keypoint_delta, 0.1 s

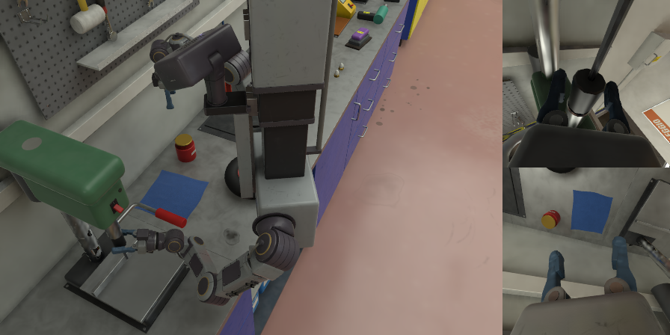R -313 837 1154, 0 100 0, 6 0 -100, 72. L -470 1074 731, -97 -20 -11, 11 0 -99, 56. Base. Camera 2245, -3 72 69, 100 4 0

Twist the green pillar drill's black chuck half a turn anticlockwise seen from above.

R500500500 L506502499499500487499500519 B500500500
